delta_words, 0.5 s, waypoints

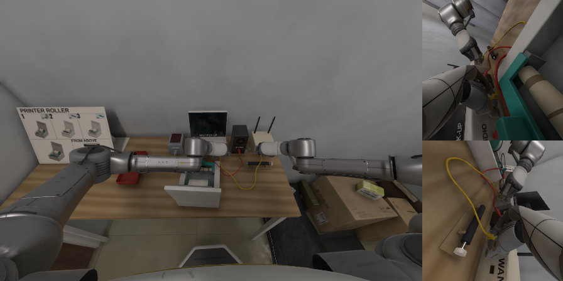R 268 635 475, -2 85 53, -99 -8 9, 2, tips 18 38 122, 19 64 124, 7 48 68, -11 47 61. L 46 636 470, 3 86 51, -100 5 -3, 3, tips 18 -37 122, 19 -65 124, 7 -49 68, -11 -47 60. Base. Head -3 48. Camera 1526, 0 75 67, 100 0 0

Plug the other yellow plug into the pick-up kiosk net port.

R right 1 away 3 tipaway 0 close 2t505517493i503484492m500500500r500500500 L away 2 close 3t500487495i502511494m500501500r500500500
